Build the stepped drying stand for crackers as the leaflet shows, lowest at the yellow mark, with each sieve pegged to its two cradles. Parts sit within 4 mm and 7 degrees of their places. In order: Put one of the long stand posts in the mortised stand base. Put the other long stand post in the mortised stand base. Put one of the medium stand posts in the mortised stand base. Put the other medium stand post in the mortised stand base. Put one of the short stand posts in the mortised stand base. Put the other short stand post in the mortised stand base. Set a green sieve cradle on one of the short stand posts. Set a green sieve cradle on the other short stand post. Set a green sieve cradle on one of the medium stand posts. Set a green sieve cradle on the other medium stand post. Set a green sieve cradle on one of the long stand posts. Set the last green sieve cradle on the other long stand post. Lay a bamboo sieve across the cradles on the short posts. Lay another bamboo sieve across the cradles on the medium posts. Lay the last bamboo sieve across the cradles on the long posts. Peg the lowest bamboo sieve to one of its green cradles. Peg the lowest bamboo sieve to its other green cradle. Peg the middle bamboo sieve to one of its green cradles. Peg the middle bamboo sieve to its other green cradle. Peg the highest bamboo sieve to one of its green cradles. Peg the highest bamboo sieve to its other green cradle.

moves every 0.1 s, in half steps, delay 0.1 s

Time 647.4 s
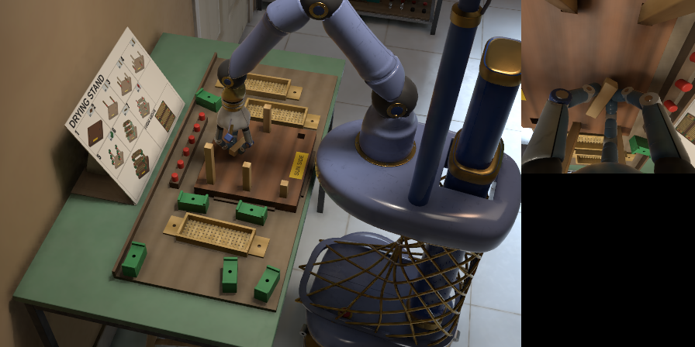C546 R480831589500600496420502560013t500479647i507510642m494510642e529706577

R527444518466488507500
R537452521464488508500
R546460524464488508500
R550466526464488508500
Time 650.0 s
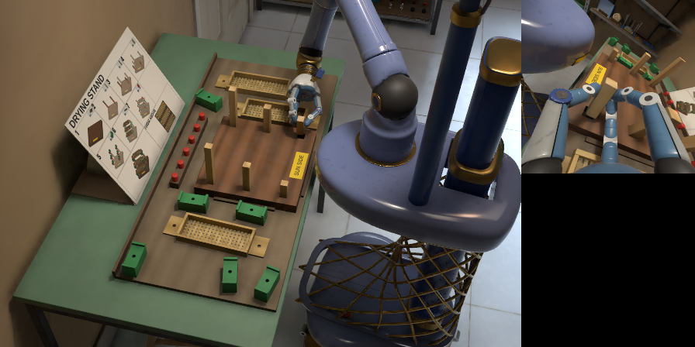C546 R524827608483525405402502518013t500479647i507510642m494510642e550735643

R501504494499496496500
R501506494
R499508496
R499510498
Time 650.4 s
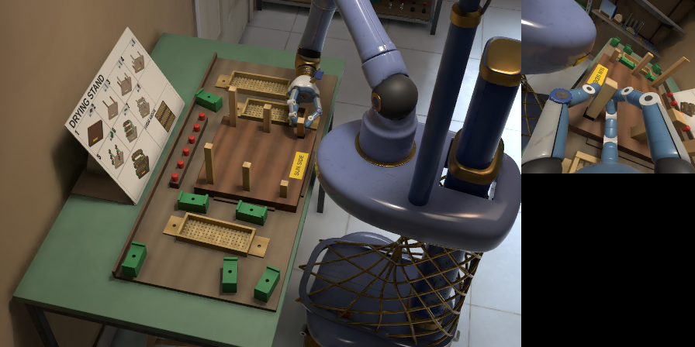C546 R525828607485525404401504516013t500479647i507510642m494510642e549736643

R500512500
R500510500
R500510500
R500508503502500499500
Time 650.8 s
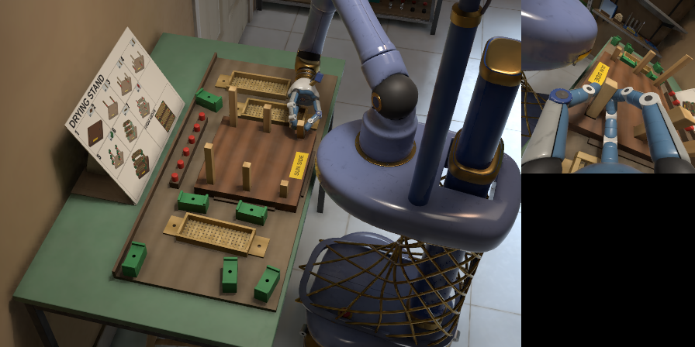C546 R524831607485524404401504516013t500479647i507510642m494510642e548738644

R501504504509500499500
R502500506515500497500
R502500506517498496500
R502502506515498497500
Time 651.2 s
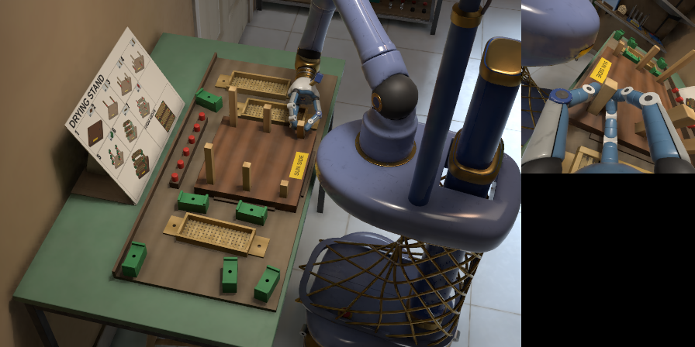C546 R525832608486532406401504517013t500479647i507510642m494510642e548736643

R501502504515500497500
R501500504517500496500
R501500504517500496500
R501502504517500496500
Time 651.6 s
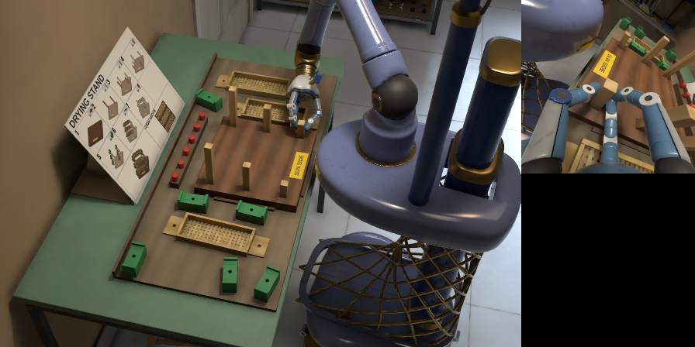C546 R525832609487543410402505517013t500479647i507510642m494510642e548730639

R501504502517500496500
R500506500515500497500
R500506500515498497500
R500506500517498496500
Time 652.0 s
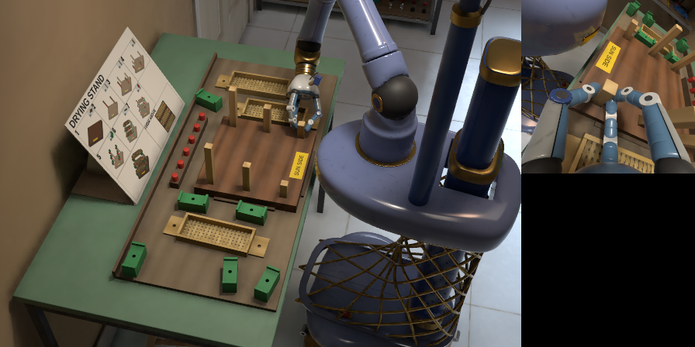C546 R525834609488553416402506518013t500479647i506510642m494510642e547725635

R500506500517500496500
R500504500513500498500
R500502500509500499500
hold
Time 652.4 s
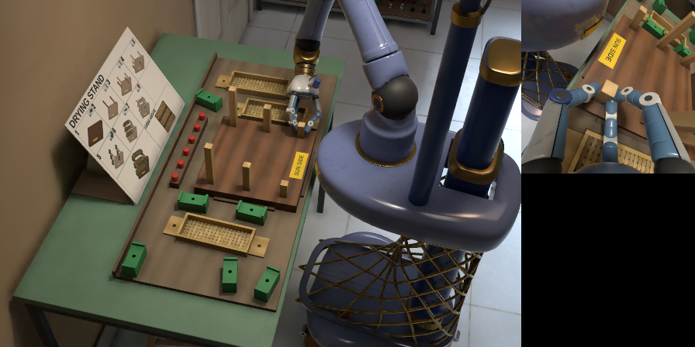C546 R525835610490562422402507518013t500479647i507510642m495510642e547721631

hold
R501500502t500511496i495494497m504494497
R503500500t500502499i499499499m501499499
Rt500499500i501500500m499500500
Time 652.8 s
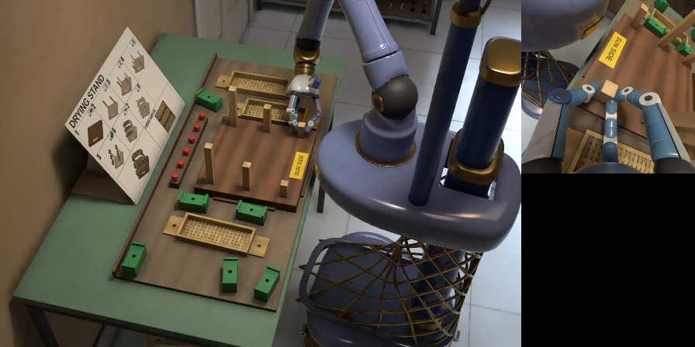C546 R525835610490562422402507518013t500479647i507510642m494510642e547720631

R502500499t500499500i501501500m499501500
Rt500498500i502501500m498501500
Rt500498500i502501500m498501500
Rt500494499i509503502m490503502
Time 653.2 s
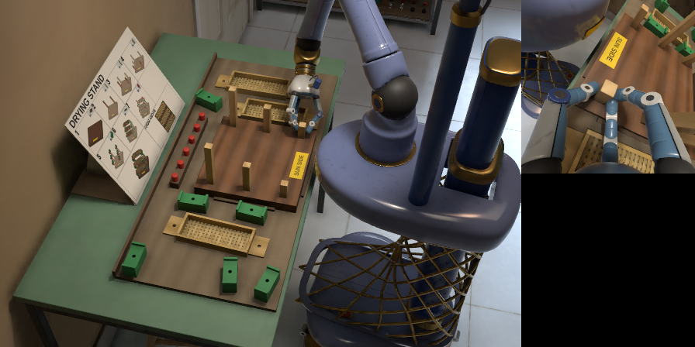C546 R526835609490562423402507518018t500476647i508511642m493511642e547720631

Rt500496499i511502503m486503503
Rt500498499i511502503m488502503
Ri508501502m492501502
Rt500501500m493500502
